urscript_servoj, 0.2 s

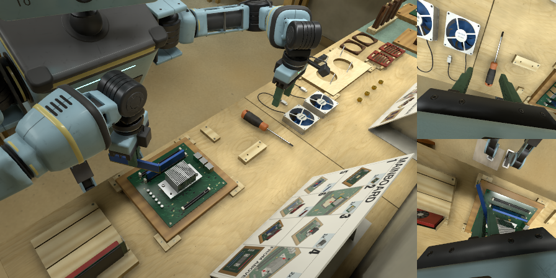R joints 131 24 -84 122 -75 93 64, 360 -53 130, 0 0 -100, -57 82 0, 6. L joints 113 76 -66 110 95 -107 -138, 435 428 132, 0 0 -100, 14 -99 0, 59. Torso joints 375. Base. Camera 779 -249 721, -45 49 -75, 66 74 8
servoj([2.2847, 0.4189, -1.4658, 2.1261, -1.3124, 1.6282, 1.1150]) # right
rq_move(241) # right
servoj([1.9715, 1.3296, -1.1485, 1.9234, 1.6566, -1.8744, -2.4019]) # left
rq_move(117) # left
set_torso([0.375])
set_base([0.000, 0.000, 0.0000])

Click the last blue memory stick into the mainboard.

servoj([2.2708, 0.3696, -1.4546, 2.1099, -1.3281, 1.6341, 0.9862]) # right
rq_move(255) # right
